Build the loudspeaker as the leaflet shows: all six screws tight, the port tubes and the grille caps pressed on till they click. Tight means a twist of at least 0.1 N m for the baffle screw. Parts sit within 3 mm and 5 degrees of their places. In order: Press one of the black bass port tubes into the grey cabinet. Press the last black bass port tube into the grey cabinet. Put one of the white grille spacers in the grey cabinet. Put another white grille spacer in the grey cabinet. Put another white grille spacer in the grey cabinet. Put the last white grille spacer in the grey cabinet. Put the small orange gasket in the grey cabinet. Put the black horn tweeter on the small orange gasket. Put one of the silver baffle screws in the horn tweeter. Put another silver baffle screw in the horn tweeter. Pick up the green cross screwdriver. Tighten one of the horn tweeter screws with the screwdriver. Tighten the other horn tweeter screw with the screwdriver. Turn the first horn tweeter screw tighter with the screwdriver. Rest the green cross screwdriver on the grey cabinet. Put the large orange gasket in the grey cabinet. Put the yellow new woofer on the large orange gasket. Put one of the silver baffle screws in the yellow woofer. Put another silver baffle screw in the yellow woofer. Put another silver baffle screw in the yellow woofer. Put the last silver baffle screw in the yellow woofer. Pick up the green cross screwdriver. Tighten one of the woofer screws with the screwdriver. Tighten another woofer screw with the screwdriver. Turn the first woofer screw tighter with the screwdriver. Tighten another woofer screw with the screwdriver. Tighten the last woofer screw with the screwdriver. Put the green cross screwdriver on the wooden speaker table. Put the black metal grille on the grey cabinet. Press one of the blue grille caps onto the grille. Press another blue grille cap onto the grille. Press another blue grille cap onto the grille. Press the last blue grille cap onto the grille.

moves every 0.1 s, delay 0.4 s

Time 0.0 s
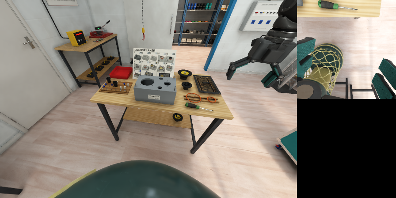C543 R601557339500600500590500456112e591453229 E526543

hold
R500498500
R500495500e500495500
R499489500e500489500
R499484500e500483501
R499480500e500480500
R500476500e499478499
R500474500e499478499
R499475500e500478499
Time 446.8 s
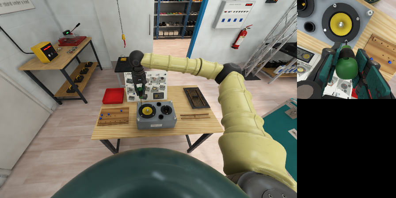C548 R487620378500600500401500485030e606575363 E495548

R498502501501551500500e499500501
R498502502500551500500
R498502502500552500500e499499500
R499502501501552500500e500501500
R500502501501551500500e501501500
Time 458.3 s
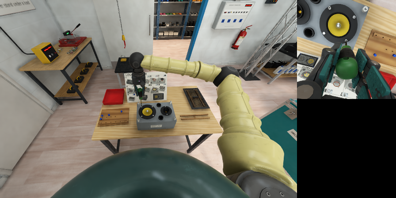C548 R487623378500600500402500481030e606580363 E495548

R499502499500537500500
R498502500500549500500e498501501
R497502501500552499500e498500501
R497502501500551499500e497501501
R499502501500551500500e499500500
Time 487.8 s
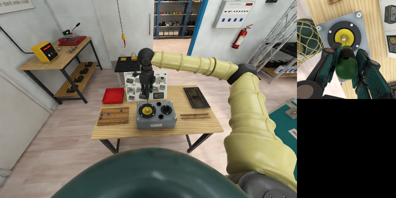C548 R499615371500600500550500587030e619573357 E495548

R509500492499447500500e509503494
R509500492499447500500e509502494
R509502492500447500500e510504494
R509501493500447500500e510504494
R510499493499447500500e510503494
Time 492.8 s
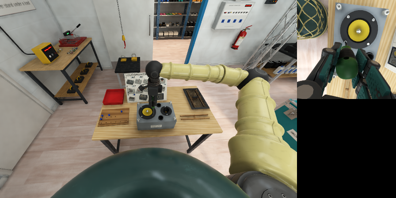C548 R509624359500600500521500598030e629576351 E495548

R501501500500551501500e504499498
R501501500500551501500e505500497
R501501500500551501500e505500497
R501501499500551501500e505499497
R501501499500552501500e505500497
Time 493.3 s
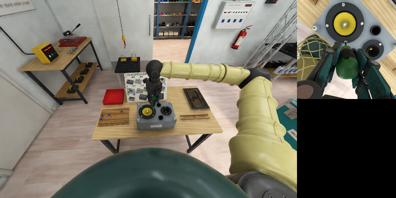C548 R510623359501600500592499540030e629575351 E495548

R501501498501552501500e504500497
R500501498501551501500e504500497
R500501498501551501500e504499497
R500501498501546501500e504499498
R500501499501528501500
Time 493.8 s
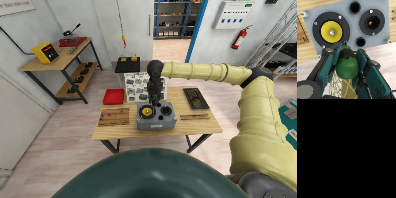C548 R511623359501600500585499448030e630573350 E495548

R500501500501510501500
hold
hold
R499498501500481500500
R499496502500462500500e499500500
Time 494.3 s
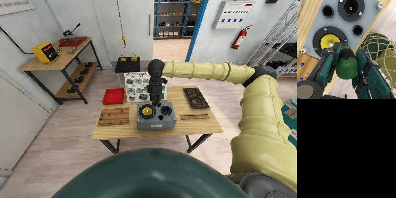C548 R512622358500600500529499404030e631571349 E495548

R498496502500453500500e499504501
R498498501500449501500e499505501
R498498501500448501500e499501501
R498500500500448500500e498502502
R497501500500448500500e497505502
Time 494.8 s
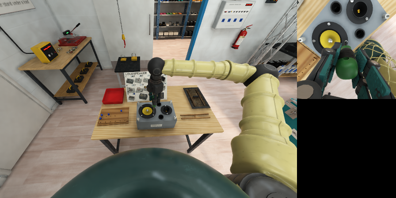C548 R512619359500600499561499421030e632568349 E495548

R496499501500447500500e497502502
R497501499500447500500e497505502
R497499500500448500500e497503502
R497499499500448500500
R498501498500447500500e498504502
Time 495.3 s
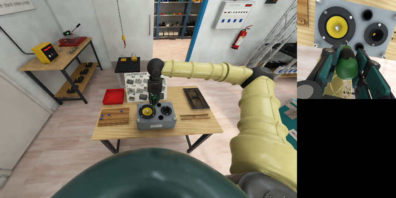C548 R511621359500600500600500505030e631572350 E495548

R498500498500447500500e499505501
R499501497499448500500e499505501
R499501497499448500500
R499500498500448500500e500502500
R499501497500447500500
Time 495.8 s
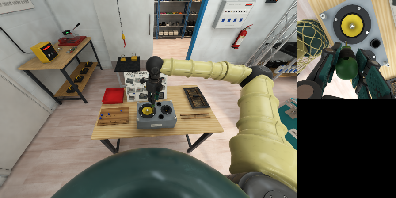C548 R510620359500600500551500586030e629573351 E495548

R500499498500447500500e501505500
R501499498500448501500
R501501497499448500500
R502500498500447500500e501505500
R501499499500447500500
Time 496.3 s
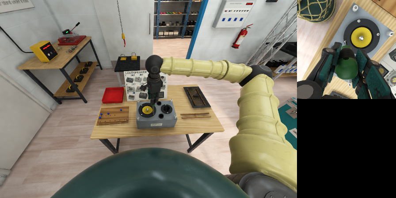C548 R509617358500600500458500591030e629571351 E495548

R502500499499448500500e502505499
R502500500500449500500e502505499
R502500500500452500500
R501500500500469500500
R500501500500488500500
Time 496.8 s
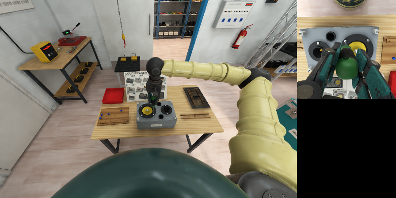C548 R510619357500600500401500516030e630575350 E495548

R499502500
R499503500500502500500
R498503499500519500500
R498503499500539501500
R497503500500549501500
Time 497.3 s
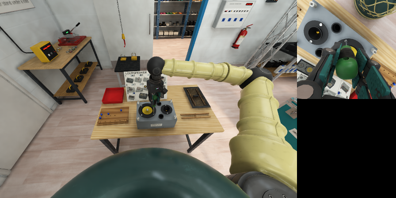C548 R511618357500600500408500460030e630574350 E495548

R497503501500552501500
R497503501500552501500e498517503
R497503501500552501500e498522502
R497503502500552501500e499509501
R499503502501552500500e501501499
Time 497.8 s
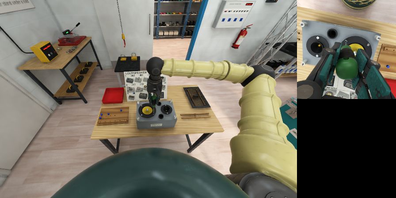C548 R510619357501600500401501515030e630571350 E495548

R499502501501552500500e501500500
R500502502501552500500e501500499
R500502502500552500500e501498500
R500502502500552500500e501499500
R500502502500551500500e501497500
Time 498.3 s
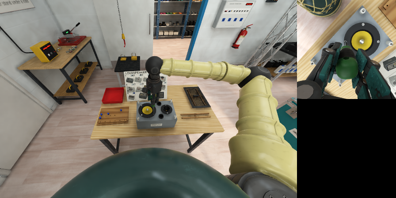C548 R509617358500600500455501590030e629572351 E495548

R500502502500551500500e501499499
R500502501500551500500e502500499
R501502501500551501500e503501498
R501502501500551501500
R501502501500552501500e504498497
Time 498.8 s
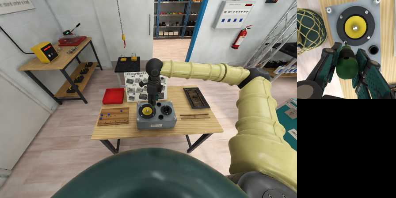C548 R510621359500600500548500588030e629575351 E495548

R501502499500552501500e503502498
R501502499500551501500e504502497
R501502500500551501500e504499498
R501502499501551501500e504501497
R501502499501551501500e504498497
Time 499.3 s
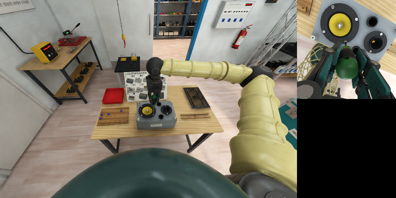C548 R511619360501600500599499512030e630571351 E495548

R500502498501551501500e504500498
R500502498501551501500
R500502499501538501500e502499498
R500502500500518501500
hold
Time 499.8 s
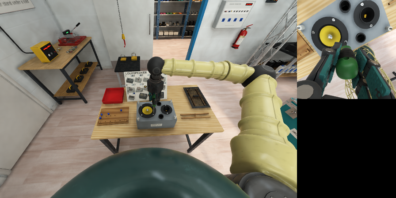C548 R512621359501600500567499426030e631572350 E495548

R500502500
hold
R499500500501488500500
R499497502500470500500e499499501
R499496502500457500500e498501501
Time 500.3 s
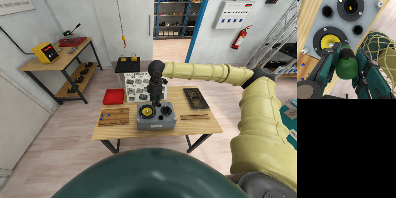C548 R512623358500600499529499404030e632574349 E495548

R498497502500451500500e498502501
R498499501500448500500e498503502
R497498501500447500500e498501502
R497500500500447500500e498504502
R497498501500448500500e497501502
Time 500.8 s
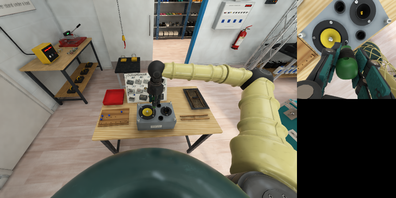C548 R512624359500600500569500427030e632575349 E495548

R497500500500448500500e497502502
R497499499500447500500e497502502
R497500499500447500500
R497499499499448500500e498501501
R498500498499448500500e498504501
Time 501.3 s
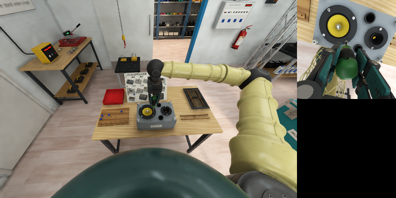C548 R510623359500600500599500516030e630576350 E495548

R498500497500448500500e499504501
R499499498500448500500e499502501
R499500497500447500500e500502500
R499502497500447500500
R500499498500448500500e501505500
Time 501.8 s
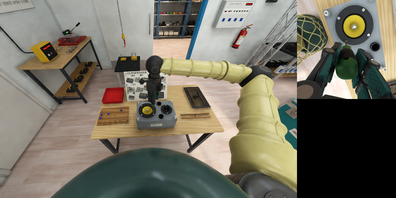C548 R510618359500600500550500587030e629572351 E495548

R501499498499448500500
R501501497499447500500e502505500
R501500498500447500500
R502500498500448500500e502501498
R502499499500448500500
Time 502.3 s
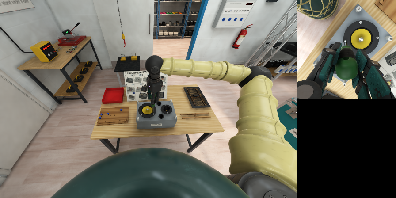C548 R509618357500600500448500585030e629573351 E495548

R502499499499448500500
R502499500499449500500e502508500
R501501500500461500500
R500502500500481500500
R500502500
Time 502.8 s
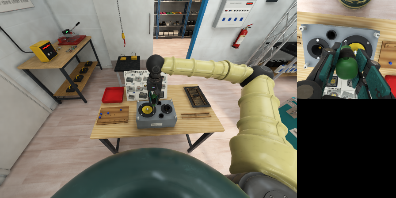C548 R510616357500600500400500505030e630572350 E495548

R500502500
R498503500500511501500
R497503499500532501500e500499500
R497503500500546500500
R497503500500551501500
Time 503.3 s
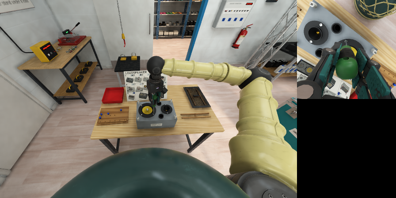C548 R511618357501600500408500460030e630575350 E495548

R497503501500552501500
R497503501501552501500e499512502
R497503502501552501500
R498503502501552501500e500507501
R499503502501552500500
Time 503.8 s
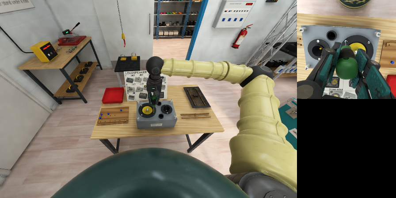C548 R510618357501600500404501527030e630572351 E495548

R499502502501552500500e501501500
R500502502500552500500
R500502502500552500500e501500499
R500502502500552500500e501501500
R500502501500551500500e500501500
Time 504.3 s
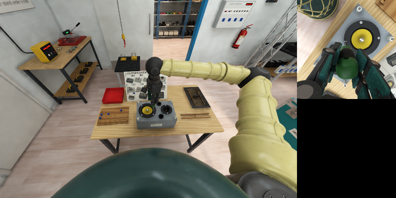C548 R509619358500600500466500594030e629574351 E495548

R500502502500551500500e502499499
R501502501500551500500e502501498
R501502501500552501500e502501498
R502502501500552501500e504500497
R501502500500551501500e504499498
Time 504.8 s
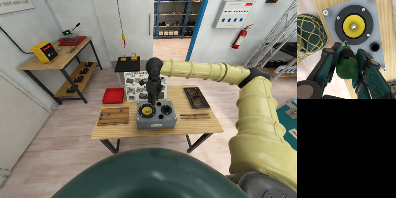C548 R510621359500600500557500582030e629575351 E495548

R501502499500551501500e504501498
R501502499500551501500e504499498
R501502499500551501500e504501498
R501502499501551501500e503501498
R500502498501551501500e503500498
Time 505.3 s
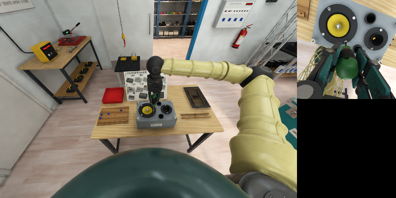C548 R511620359501600500600499501030e630574350 E495548

R500502498501552501500e503500498
R500502498501545501500
R500502499500526501500
hold
R500502500500501500500
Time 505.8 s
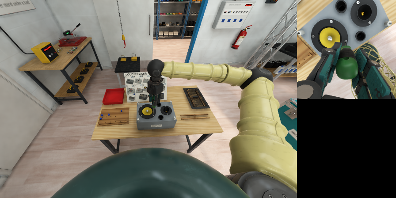C548 R512623359501600500558499419030e631575350 E495548

hold
hold
R500498501500481500500e500504500
R499496502500462500500
R499496502500452500500e498501501
R498496502500449500500e498501502
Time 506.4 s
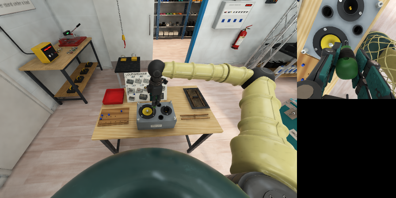C548 R512623358500600500529500404030e632574349 E495548

R497499500500448500500e498504502
R497499501500448501500
R497502500500447500500e498504501
R497499501500447500500
R497499500500448500500e497506503
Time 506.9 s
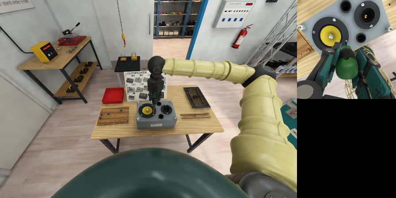C548 R512619359500600499581499441030e631573349 E495548

R497499499500448500500
R497501498500448500500e498502501
R498501498500448500500
R498499498499447500500e498506502
R498499498499447500500
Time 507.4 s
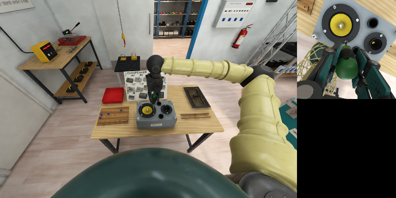C548 R510619359500600500594500534030e630573350 E495548

R499501497500448500500e499502500
R500500497500448500500
R500499498500448500500e500507501
R500499498500447500500
R500501497499447500500
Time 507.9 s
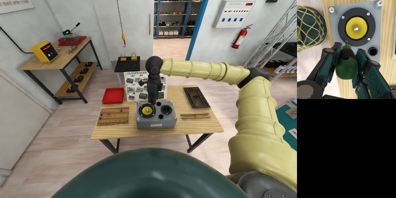C548 R509619358500600499525501597030e628575351 E495548

R501500498500448500500
R502499498500448501500
R502500498499447500500
R502500499499448500500
R501499500500449500500
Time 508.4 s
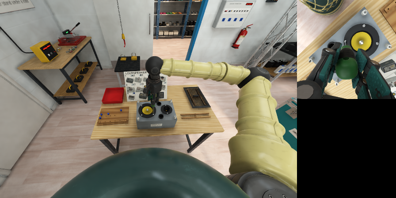C548 R509618357500600500433500575030e629574351 E495548

R501499500500452501500
R501500500500468500500
R501501500
R500502500500498500500
R500503500500502500500
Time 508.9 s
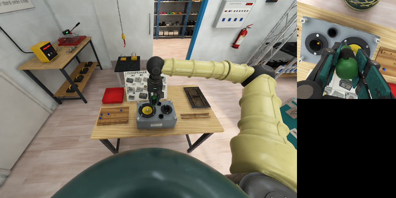C548 R511618357500600500401500488030e630570350 E495548

R498503499500519500500
R497502499500539500500
R496502500500549500500
R497502501500552501500
R497502501500552501500
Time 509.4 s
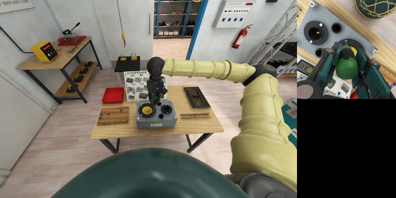C548 R511619357500600500408501461030e631570350 E495548

R497502501501552501500
R497503501501552501500
R498503502501552501500e498549505
R499502502501552500500e498562505
R500504504500559500500e498547503
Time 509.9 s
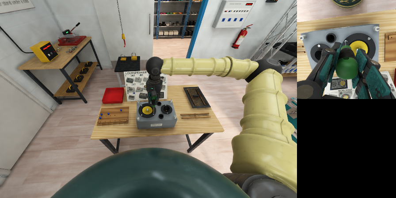C548 R510619357501600500410501543030e630563350 E495548

R501505503500561500500e500520500
R500503501501556500500e501504499
R500503501501552500500
R500503502500551500500e501500499
R501503502500552500500e502503499
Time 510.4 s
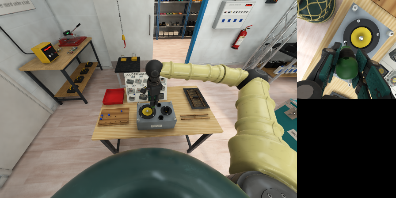C548 R509622358500600500467500595030e629578351 E495548

R501503501500552501500e503502498
R502503500500552501500e504501497
R502502500500551501500e504501497
R501502500500551501500e504500497
R501502499500551500500e503501498
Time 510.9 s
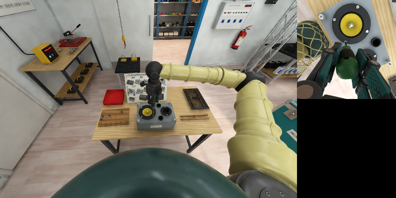C548 R510625359501600500570499571030e629580351 E495548

R501502499500552501500e503499498
R501502499500552501500e504501498
R501502498501551501500e503501498
R501502498501551501500e503500498
R501502498501551500500e503499498
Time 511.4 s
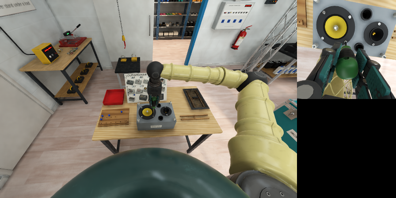C548 R511625359501600500600499493030e630579350 E495548

R500502498501538500500
R500502499500518500500
hold
hold
R499501500500496500500
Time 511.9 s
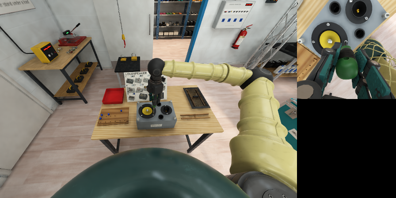C548 R512621359500600500552499414030e631575349 E495548

R499499501500481500500
R499496502500464501500e500501500
R498495502500453501500e499504500
R498497501500449501500e498503501
R498500501500448500500e498502502
